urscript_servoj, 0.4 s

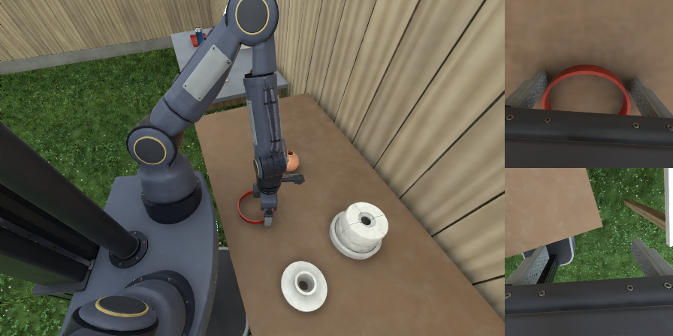R joints 19 8 -6 98 -19 66 -19, 375 -424 255, 0 0 -100, 0 -100 0, 110. L joints 0 46 7 129 -74 26 73, 333 148 14, 0 0 -100, -9 -100 0, 110. Torso joints 586. Base. Camera 265 -208 681, 4 61 -79, 100 -8 -2
servoj([0.3366, 0.1371, -0.1122, 1.7168, -0.3281, 1.1533, -0.3331]) # right
rq_move(0) # right
servoj([0.0019, 0.7968, 0.1218, 2.2469, -1.2980, 0.4510, 1.2711]) # left
rq_move(0) # left
set_torso([0.586])
set_base([0.000, 0.000, 0.0000])

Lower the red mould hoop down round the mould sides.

servoj([-0.0054, 0.7951, 0.1142, 2.2576, -1.3120, 0.4435, 1.2882]) # left
rq_move(12) # left
set_base([0.000, 0.000, -0.0004])
